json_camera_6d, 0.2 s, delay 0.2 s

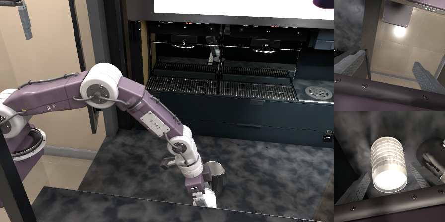R 125 287 957, 34 80 50, 8 -55 83, 94. L -515 -256 1005, 0 83 56, -99 -9 14, 110. Camera 857, -1 -83 -56
{"right": {"position": [0.125, 0.287, 0.957], "rotation": [-0.935, 0.245, 0.256, 0.081, -0.555, 0.828], "gripper": 0.094}, "left": {"position": [-0.515, -0.256, 1.005], "rotation": [-0.161, 0.550, -0.819, -0.987, -0.087, 0.136], "gripper": 0.110}}

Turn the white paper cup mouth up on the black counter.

{"right": {"position": [0.127, 0.292, 0.960], "rotation": [-0.935, 0.245, 0.255, 0.081, -0.555, 0.828], "gripper": 0.064}, "left": {"position": [-0.516, -0.256, 1.005], "rotation": [-0.161, 0.550, -0.819, -0.987, -0.086, 0.136], "gripper": 0.110}}
